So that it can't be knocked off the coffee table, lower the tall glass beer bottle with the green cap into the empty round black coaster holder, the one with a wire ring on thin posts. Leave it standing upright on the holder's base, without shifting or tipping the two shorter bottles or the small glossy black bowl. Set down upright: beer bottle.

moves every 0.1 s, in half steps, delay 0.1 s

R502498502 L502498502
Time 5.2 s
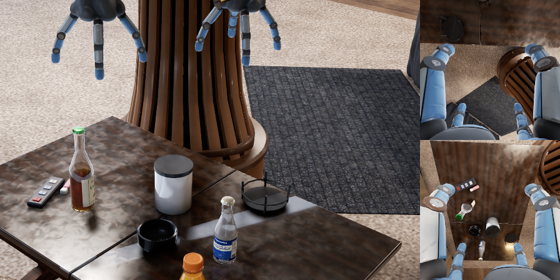C528 R433659654500600500599500513195t500390679i609500679m500609679r391500679e435622753 L524662693500600500401500487195t500610679i610500679m500390679r390500679e550626788

R500498498500498500500t500506500i494500500m500494500r506500500 L505498505
R499500492498494500500t500512500i489500500m500489500r511500500 L511500507
R496504481496486501500t500511500i489500500m500489500r511500500 L525500513
R494506471494480501500t500509500i489500500m500489500r511500500 L540500521
R495504473494482501500t500506500i489500500m500489500r511500500 L540500521
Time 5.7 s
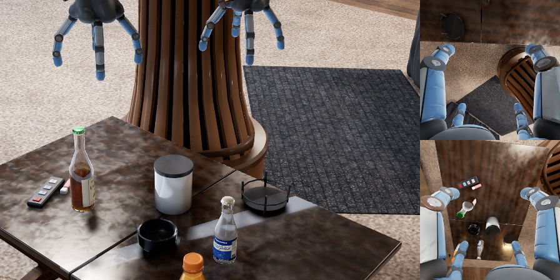C528 R433660649500600498597500523174t500403679i597500679m500597679r403500679e434621750 L529662696500600500401500487195t500610679i610500679m500390679r390500679e551627792

R498502486496488501500t500505500i489500500m500489500r511500500 L524500515
R497500494t500505500i489500500m500489500r511500500 L511500507
R497500496498496500500t500507500i489500500m500489500r511500500 L507500505
R497500496498496500500t500508500i489500500m500489500r511500500 L509498505
R499500496498496502500t500508500i489500500m500489500r511500500 L509498507
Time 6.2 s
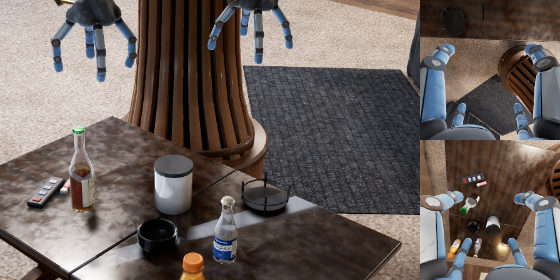C528 R432661646500600496595501530147t500413679i580500679m500580679r420500679e434621749 L533662698500600500401500487195t500610679i610500679m500390679r390500679e551627795

R499500496498496502500t500508500i490500500m500490500r510500500 L509500507
R499498496498496500500t500509500i496500500m500496500r504500500 L511500505
R499498496498496500500t500509500i496500500m500496500r504500500 L511500505
R499500496498496500500t500509500 L509500505e489500505
R499500496498496500500t500500499i493500499m500493499r507500499 L507498505
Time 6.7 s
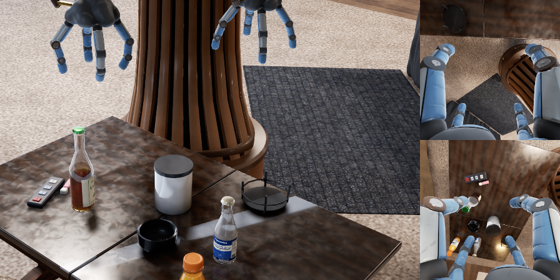C528 R431661645500600494594502534125t500426679i571500679m500571679r429500679e434621748 L536662699500600500401500487195t500610679i610500679m500390679r390500679e551627797

R499500496500496502500t500509499i480500497m500480497r520500497 L511498505
R499500496500496502500t500501500i499500500m500499500r501500500 L513500510e483500508
R499500496498494500500t500503500i505500500m500505500r495500500 L511502509e481500510
R499500496498494500500i511500501m500511501r489500501 L509500507e479500507
R499500496498496500500 L507498505e479498503
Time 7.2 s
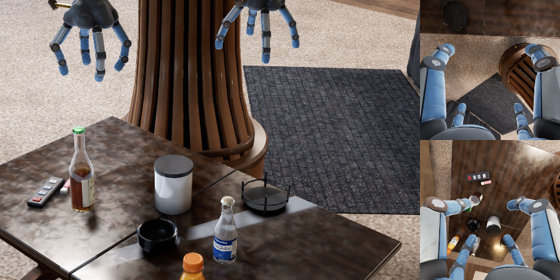C528 R430661643500600494592503538118t500430679i568500679m500568679r432500679e434621747 L538663701500600500401500487195t500610679i610500679m500390679r390500679e547627799

R497502492498494502500 L513496506e477498503
R491506473494480501500 L534496518e468498516
R485510456492468501500 L556498531
R484512452490464503500 L566500537
R486514452490464503500 L568500537
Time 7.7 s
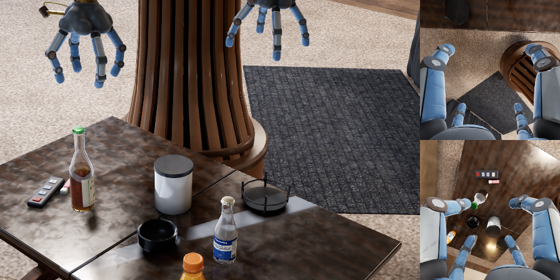C528 R427664634500599489582506557120t500430679i570500679m500570679r430500679e432619743 L549662706499600499401499487195t500610679i610500679m500390679r390500679e538626804

R488514454490464503500 L568498537
R487512456488466502500 L562498534
R491512463490472501500 L551500527
R494508469492480501500 L540500521
R495504479494486501500 L528498514
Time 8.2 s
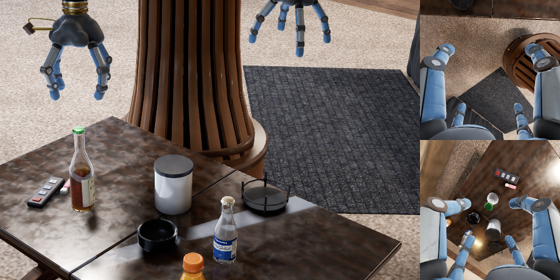C528 R425668622503598482563513577120t500430679i570500679m500570679r430500679e430616738 L564662714499600499401499487195t500610679i610500679m500390679r390500679e535625808

R497502490496492501500 L517498508
R498500498
R500498500498498500500
R500498502
hold
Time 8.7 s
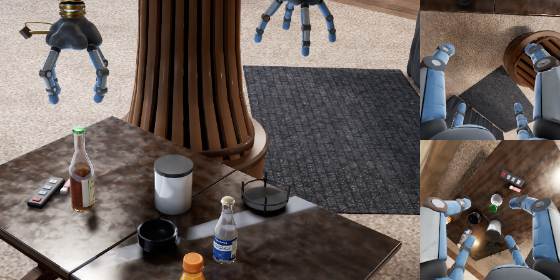C528 R424669620504598480559514579120t500430679i570500679m500570679r430500679e429616737 L566662714500600500401500487195t500610679i610500679m500390679r390500679e535625808

L502500502
hold
R502496502
R501496504
hold
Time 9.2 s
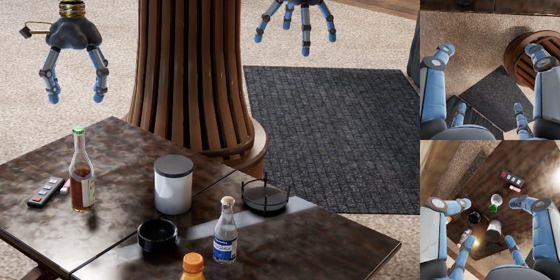C528 R424668621504598480559514579120t500430679i570500679m500570679r430500679e429616738 L566662714500600500401500487195t500610679i610500679m500390679r390500679e535625808

hold
Rt500501500i499500500m500499500r501500500
R500506500t500506500i494500500m500494500r506500500
R500518498496500499500t500512500i488500500m500488500r512500500
R501538496494502499500t500512500i488500500m500488500r512500500
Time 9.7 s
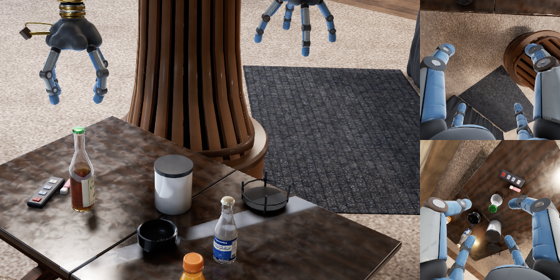C528 R424670620504598479559515579109t500436679i565500679m500565679r435500679e429617738 L566662714500600500401500487195t500610679i610500679m500390679r390500679e535625808

R499556494492502499500t500512500i488500500m500488500r512500500
R499572494488500498500t500512500i488500500m500488500r512500500
R499580494486500498500t500512500i488500500m500488500r512500500
R500578498490500501500t500512500i488500500m500488500r512500500
R499570504494500501500t500501500i497500500m500497500r503500500
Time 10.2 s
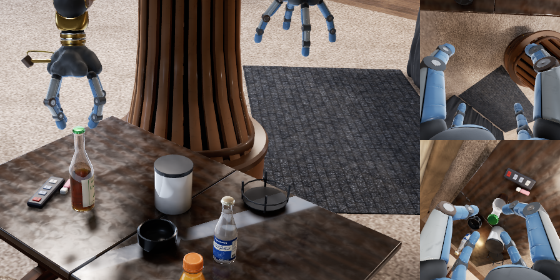C528 R424690618505596472560520578072t500455679i547500679m500547679r453500679e429618742 L566662714500600500401500487195t500610679i610500679m500390679r390500679e535625808

R499556504t500507498i490500497m500490497r510500497
R498542502t500502500i498500500m500498500r502500500
R500526500t500504500i496500500m500496500r504500500
R502516502498500500500t500499501i501500501m500501501r499500501
R502506502t500509497i487500496m500487496r513500496
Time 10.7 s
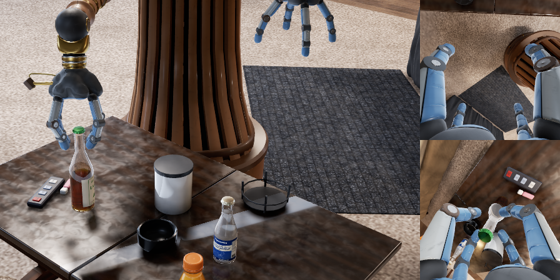C528 R424701618505595470560521577063t500459679i541500678m500541678r459500678e429618742 L566662714500600500401500487195t500610679i610500679m500390679r390500679e535625808

Rt500501501i499500501m500499501r501500501
Rt500504499i495500499m500494499r506500499
Rt500496501i505500502m500505502r495500502
Rt500501501i500500501m500500501r500500501
Rt500506501i494500501m500495501r505500501
Rt500511501i490500501m500490501r510500501
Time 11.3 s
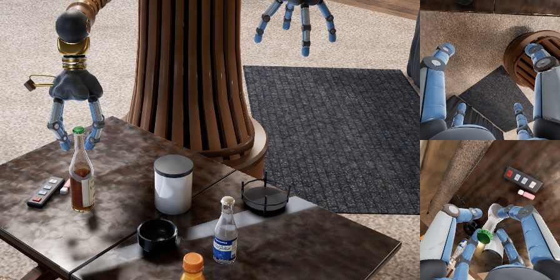C528 R424702618505595470560522577056t500462679i538500678m500538678r462500678e429618742 L566662714500600500401500487195t500610679i610500679m500390679r390500679e535625808

Rt500512500i488500500m500488500r512500500
Rt500512500i488500500m500488500r512500500
Rt500513500i487500500m500487500r513500500
Rt500506499i493500499m500493499r507500499
Rt500501498i496500497m500495497r504500497
